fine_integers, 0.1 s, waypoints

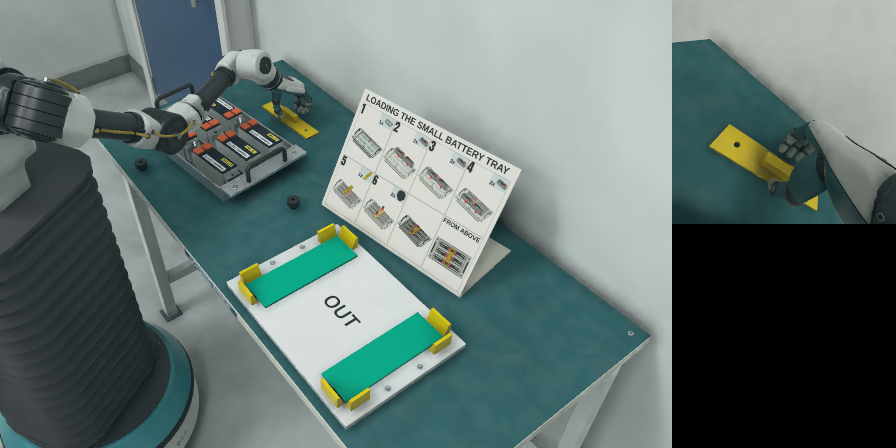R 677 -352 32, 0 0 -100, 90 -44 0, 42, tips 15 19 124, 21 75 126, 4 76 125, -13 76 122, -28 78 109. Base. Camera -699 -1105 1104, 65 29 -70, 40 -92 -1
67705,-35248,3174,26678,16556,59,4157,1516,1878,12439,2116,7483,12573,378,7586,12514,-1288,7583,12165,-2785,7782,10902,0,0,0

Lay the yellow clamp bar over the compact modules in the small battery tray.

67670,-35257,2898,26653,16699,-22,4188,1516,1778,12439,2116,7541,12560,381,7560,12512,-1290,7554,12161,-2791,7761,10903,55,-73,4
